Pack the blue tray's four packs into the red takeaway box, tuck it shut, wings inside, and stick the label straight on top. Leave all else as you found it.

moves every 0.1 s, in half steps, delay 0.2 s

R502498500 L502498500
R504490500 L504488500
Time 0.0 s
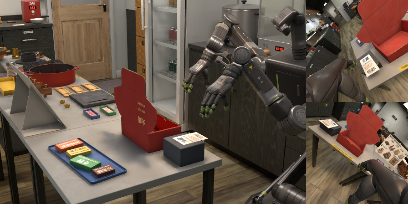C518 R550632705500600501415501447096t515488623i521606624m504606625r487607622l472604602e598569792 L556626604500600501585499552096t515512623i521394624m504394625r487393622l472396602e626630587

R506472500500500502500e492500510 L506470502500500502500e502480514
R506452500e488488514 L506450502e506466526
R504442502498500502500e488472512 L506440502498500502500e506458534
R504448502e490464504 L504450500e504462534
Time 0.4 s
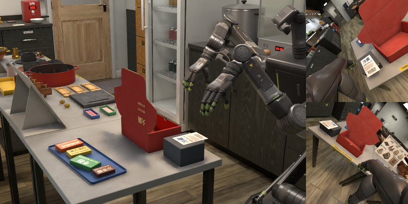C518 R550627705499600501416500446096t515488623i521606624m504606625r487607622l472604602e597568793 L556620605499600501585500552096t515512623i521394624m504394625r487393622l472396602e626626589

R500456498e488462500 L500460496e506466532
R498472496502500498500e486460496 L498476496502500498500e510474532
R498490496e486476496 L498494496e506492526
R500500498e492496500 Le502504516
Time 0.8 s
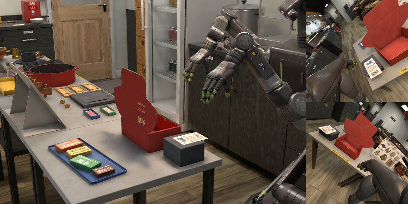C518 R550618706500600500416500446096t515488623i521606624m504606625r487607622l472604602e595560794 L556611605500600501585500552096t515512623i521394624m504394625r487393622l472396602e627619596

hold
hold
L504494500
L506496498500502500500t500498501i500502501m500503500r500503500l500502501
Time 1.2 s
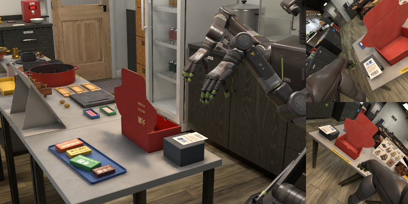C518 R549619705501600501416501446096t515488623i521606624m504606625r487607622l472604602e594559794 L556612604501600501585499552096t515512623i521394624m504394625r487393622l472396602e627619598

L518502490498510502500t500492501i500508501m500508500r500509500l500506503e516506478
L532510482496522502500t500489501i500511501m500512500r500512500l500508504e534512454
L546516476496530502500t500493500m500511500r500511500e552514436
L554518472496536500500t500495500i500504500m500505500r500505500l500505502e567510428
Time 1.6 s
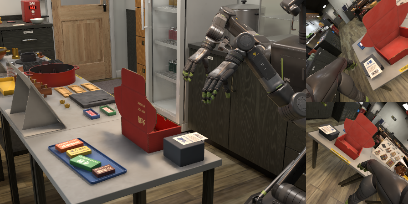C518 R550618705501600501416501446096t515488623i521606624m504606625r487607622l472604602e594559794 L559613603500600499589501546087t515504624i521403626m504401625r488402622l472401605e631621594

L560516470494540502500t500496500i500502500r500502500e577504425
L562518472494540502500t500486501i500507501m500503500r500501500e583502427
L560520472496540500500t500497500i500501500m500501500e576512443
L558520472496540500500t500501500i500500499m500501500e570520458
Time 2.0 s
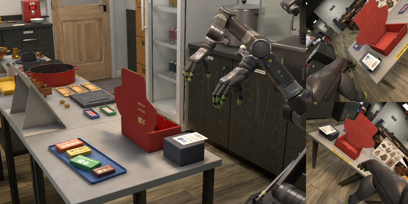C518 R550618705501600501416501446096t515488623i521606624m504606625r487607622l472604602e594559794 L570617597498600495598503521074t515497625i521408626m504407625r488407622l472406607e646622579

L556520472496540500500i500498499
L556520470496538502500t500503500
L554522470496538502500
L554522470494540502500
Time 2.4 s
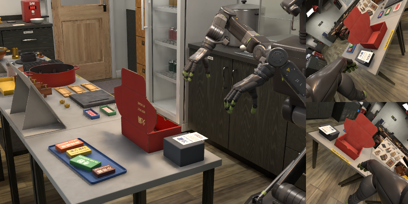C518 R550618705501600501416501446096t515488623i521606624m504606625r487607622l472604602e594560794 L581622591496600492600504493074t515497625i521408625m504408625r488408622l472406607e660627571

L554520470494540500500
L554520470494538500500
L554520470496538500500
L556522470496538500500
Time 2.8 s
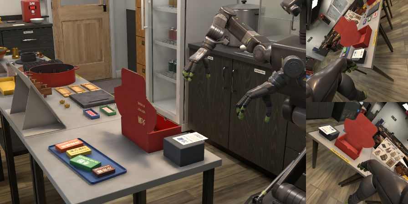C518 R550618705501600501416501446096t515488623i521606624m504606625r487607622l472604602e594560794 L591627584492599490594504465075t515498625i521408625m504408625r488408622l472406607e673630567

L556522470494540502500
L558524470494540502500
L558522468494538500500
L560522468494538500500
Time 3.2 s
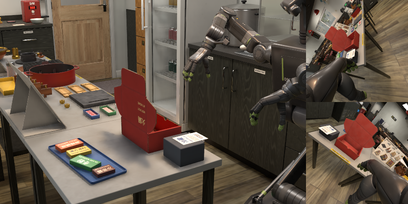C518 R550618705501600501416501446096t515488623i521606624m504606625r487607622l472604602e594560794 L602632578488599488580503440075t515498625i521408625m504408625r488408622l472406607e686632565

L556520470494538500500
L554518472496538500500
L542512478496530500500
L530510486496522500500
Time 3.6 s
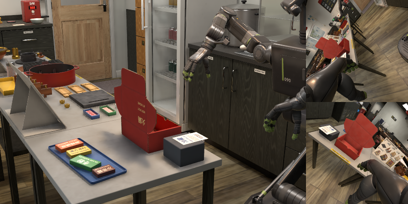C518 R550618705500600501416501446096t515488623i521606624m504606625r487607622l472604602e594560794 L614636571484598488561500421075t515498625i521408625m504408625r488408622l472406607e696632565

L516504494498512500500
hold
L502498500
hold
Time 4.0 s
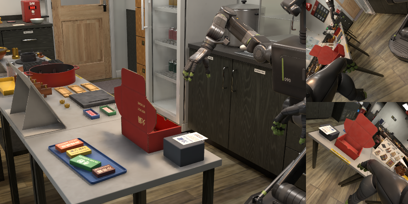C518 R550618705500600501416501446096t515488623i521606624m504606625r487607622l472604602e594560794 L618637569483598489553499415075t515498625i521408625m504408625r488408622l472406607e698631565

hold
hold
hold
L502496500
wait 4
R498498504
R492498512502496500500
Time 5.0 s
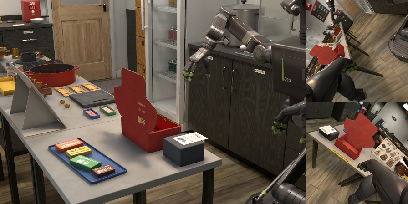C518 R550618705500600501416501446096t515488623i521606624m504606625r487607622l472604602e594560794 L618637569483598489553499415075t515498625i521408625m504408625r488408622l472406607e698631565

R486498518504494502500e498528516
R482498524504490502500e496542520 L500498502
R478500528504486502500e496554524
R474504532506482500500e494562524
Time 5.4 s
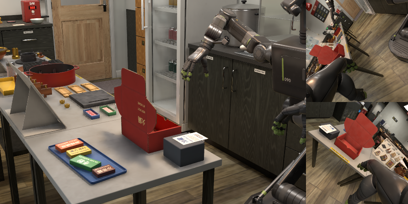C518 R547618708500600503418501443096t515488623i521606624m504606625r487607622l472604602e594565796 L618637569483598489553499415075t515498625i521408625m504408625r488408622l472406607e698631565

R474510534508476500500e490572520
R476516530508470500500e486584516
R478522524508464498500e480588508
R480528516506458498500e476592498
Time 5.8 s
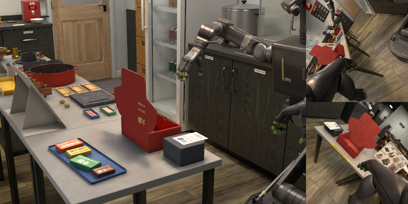C518 R542620715499600507428504430096t515488623i521606624m504606625r487607622l472604602e592580801 L618637569483598489553499415075t515498625i521408625m504408625r488408622l472406607e698631565

R482532508506452498500
R488536496504446500500e468594478
R492538484502440500500e466584468
R494532470500436504500e462580458
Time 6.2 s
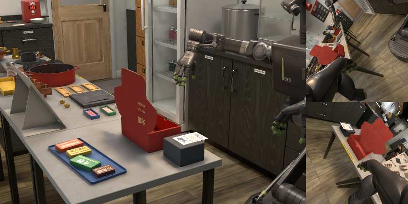C518 R538627716498599510455508411096t515488623i521606624m504606625r487607622l472604602e586600799 L617637569483598489553499415075t515498625i521408625m504408625r488408622l472406607e698631565

R498528458498432506500e458578448
R502526452496432508500e460568444
R504520446494434508500e462556442
R506516446492440510500
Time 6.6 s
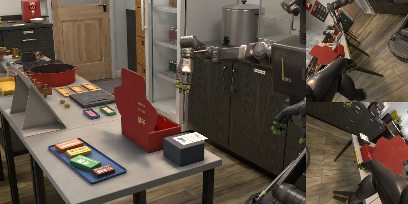C518 R537634708490599506500506400096t515488623i521606624m504606625r487607622l472604602e578615789 L617637569483598489553499415075t515498625i521408625m504408625r488408622l472406607e698631565

R508508448492444510500
R508504452492450510500
R508502458492460508500
R508502468494470506500
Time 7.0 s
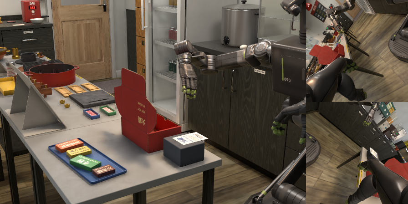C518 R538636697484599495539502408096t515488623i521606624m504606625r487607622l472604602e571623777 L617637569483598489553499415075t515498625i521408625m504408625r488408622l472406607e698631565

R506498480496480504500
hold
hold
hold
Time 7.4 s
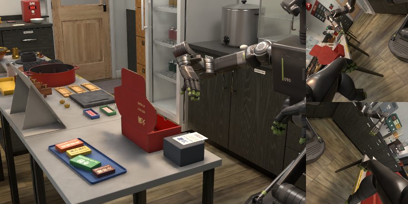C518 R539636692482598489553501415096t515488623i521606624m504606625r487607622l472604602e569625772 L617637569483598489553499415075t515498625i521408625m504408625r488408622l472406607e698631565

hold
hold
hold
R504498502
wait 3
B502498500
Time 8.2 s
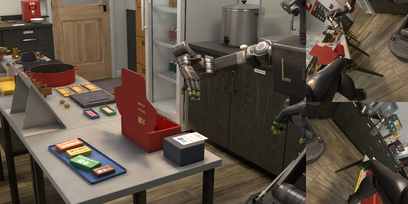C518 R539637692482598489553501415096t515488623i521606624m504606625r487607622l472604602e569625773 L618637569483598489553499415075t515498625i521408625m504408625r488408622l472406607e698631565

B508493499
B517485499
R494500502 B526476499
B534468498
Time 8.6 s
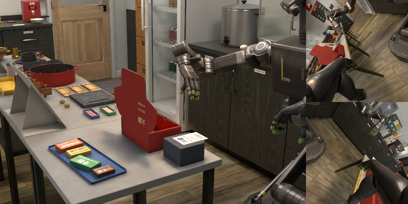C518 R536636693481598489553501415096t515488623i521606624m504606625r487607622l472604602e565625773 L614637570482598489553500415075t515498625i521408625m504408625r488408622l472406607e694631565

B540463497
B545458497
B548455497
B550453497
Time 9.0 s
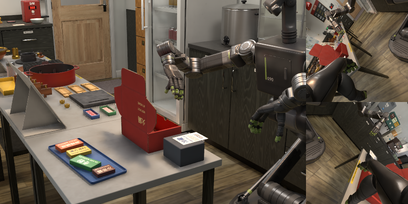C518 R514636698482598489552501415096t515488623i521606624m504606625r487607622l472604602e545625778 L591637574483598489552499415075t515498625i521408625m504408625r488408622l472406607e672631569

B550453497
B548455497
B545459497
B540464497
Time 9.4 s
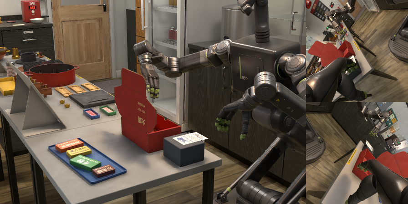C518 R486637705482598490552500414096t515488623i521606624m504606625r487607622l472604602e518625785 L562637581483598489551499414075t515498625i521408625m504408625r488408622l472406607e643631575

B533470498
B525476499
B516484499
B508493499
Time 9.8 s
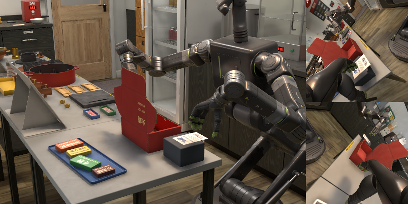C518 R467637709482598490551500414096t515488623i521606624m504606625r487607622l472604602e500625789 L543637585483598489551499414075t515498625i521408625m504408625r488408622l472406607e624631578

B507499500
B515501500
B528500500
B541500499
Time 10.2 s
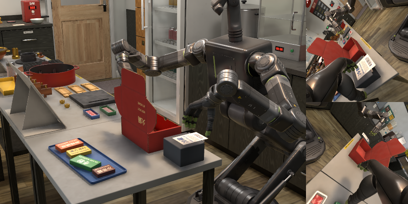C518 R464635709481598489551501414096t515488623i521606624m504606625r487607622l472604602e495625788 L540637584482598489551499414075t515498625i521408625m504408625r488408622l472406607e619631577

B551500500
B557500500
B561500500
B561500499
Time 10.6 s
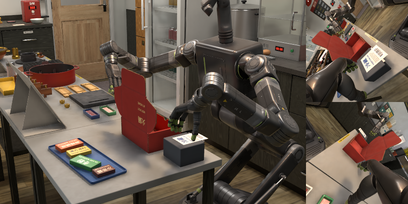C518 R446636699482598490551500414096t515488623i521606624m504606625r487607622l472604602e478625778 L521637574483598489551499414075t515498625i521408625m504408625r488408622l472406607e602631568

B558500499
B554500499
B546500500
B537500500
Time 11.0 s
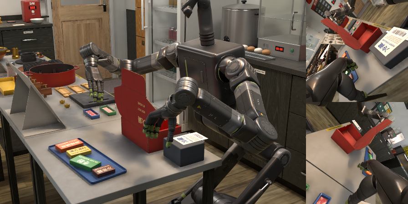C518 R425637687482598490551501414096t515488623i521606624m504606625r487607622l472604602e458625766 L500638562483598489550499414075t515498625i521408625m504408625r488408622l472406607e581631555

B525500500
B512500500
hold
hold
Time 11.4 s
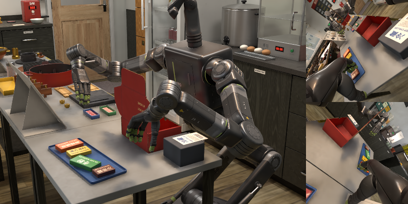C518 R415637681482598490551501414096t515488623i521606624m504606625r487607622l472604602e448625761 L490637556483598489550499414075t515498625i521408625m504408625r488408622l472406607e572631549

hold
hold
hold
hold
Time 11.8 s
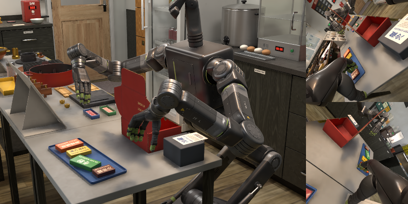C518 R416636681482598490551501414096t515488623i521606624m504606625r487607622l472604602e448625761 L491637556483598489550499414075t515498625i521408625m504408625r488408622l472406607e571631549

hold
hold
hold
hold
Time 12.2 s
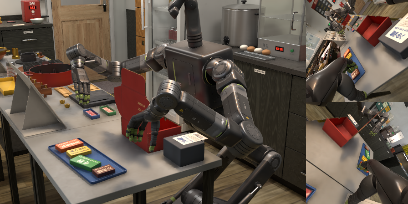C518 R416636681482598490551501414096t515488623i521606624m504606625r487607622l472604602e448625761 L491637556483598489550499414075t515498625i521408625m504408625r488408622l472406607e571631549

hold
Le514480492
Le526464485
Le528454483
hold
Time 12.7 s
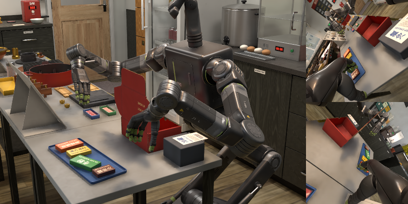C518 R416636681482598490551501414096t515488623i521606624m504606625r487607622l472604602e448625761 L491637556483598489550499414075t515498625i521408625m504408625r488408622l472406607e574627548

hold
hold
hold
R491498468500498500500t500502501i500498501m500498500r500498500l500499501 L492498502500490500500t500499500i500504500m500502500r500502500l501505502
R479498434500494500500t500507501i500493501m500492500r500492500l500495503 L484498502500478500500t500496500i500506500m500505500r500505500
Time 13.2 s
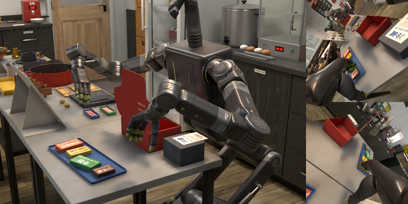C518 R416636681482598490551501414096t515488623i521606624m504606625r487607622l472604602e448625761 L491637556483598489550499414075t515498625i521408625m504408625r488408622l472406607e576624547

R468500405500492502500t500511501i500489501m500488500r500488500l500492504 L474500503500468500500r500505500
R464504395498492502500t500512500i500487500m500488500r500488500l500492504 L470500503500464500500t500496500
R472506389498490502500t500512500i500489500m500488500r500488500l501492504 L466498505498462502500t500494500i500504500
R482508390498490502500t500506501i500498500m500498500r500494500l501494503 L468496507498460502500t500499500i500500501
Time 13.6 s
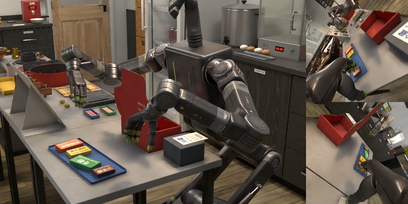C518 R410637667482598489554501416084t515497624i521596626m504597625r488597622l472598606e440627743 L487638557485598487564499423066t515495625i521414625m504413625r488412622l473411609e574625547

R496512390498492502500t501521499i500490500m500493499r500495500l501494502 L468498509500460502500i500499500
R510518390498494502500t500502500i500497500m500497500r500498500l500498501 L468498509500462500500i500498500
R520522386498494502500t500511499i500494500m500496500l500499500 L464498507500462500500
R526524389498494502500t499492500i500502500m500500501 L464498507498460500500
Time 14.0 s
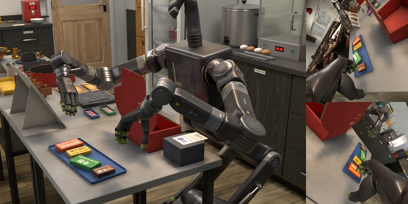C518 R407639644483598487559500420058t516514625i521585626m504588625r488588622l473590609e437627722 L480638557489598483583499444064t515493625i521414625m504413625r488413622l473411609e571626547

R524522407498496502500i500502500 L466498507498460502500
R519516434498498502500 L466498507498462502500
R509508466 L464500507500462500500
L464500507500460500500
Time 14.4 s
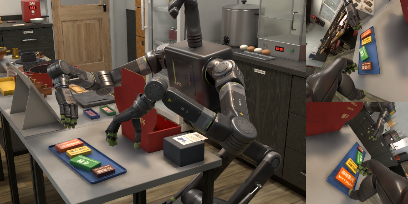C518 R411645622482598487562501422062t515509625i521586626m504587626r488587622l473589609e438627706 L473638558495598480595499469064t515493625i521414625m504413625r488413622l473411609e563627548

L464500507498460500500
R500498504 L468502509498462500500
L468502509498462500500
L468504509498460500500
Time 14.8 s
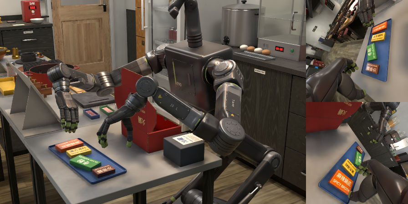C518 R412645620482597486563500422064t515507624i521586626m504587626r488587622l473589609e438627705 L466638559501598479600499497064t515493625i521414625m504413625r488413622l473411609e553628550

L468504513498460500500
L466506517500462500500
L462506521500462502500
L458508525498462500500
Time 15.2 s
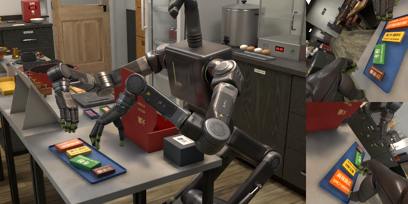C518 R412645619482597486562500422064t515507624i521586626m504587626r488587622l473589609e438627705 L459640562507598480597499525065t515493625i521414625m504413625r488413622l473411609e542629554

L457508531498460500500
L459508535498460500500
L463512533498462500500
L465512531498462500500e441494541
